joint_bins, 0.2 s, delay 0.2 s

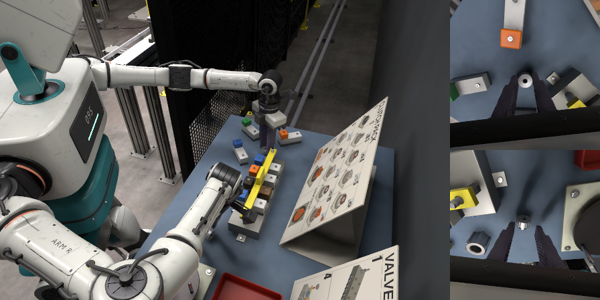R joints 94 40 -105 106 106 -72 -74, 383 -120 886, -22 19 -96, -71 -71 2, 42. L joints 72 18 -61 52 -118 96 52, 612 197 877, 0 0 -100, 40 -92 0, 29. Torso joints 368. Base. Camera 422 -597 1606, 4 74 -67, 99 -9 -4

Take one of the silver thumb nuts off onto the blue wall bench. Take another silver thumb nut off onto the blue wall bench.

113 123 136 95 155 108 99 83 128 129 128 130 128 128 129 0 128 128 128 128
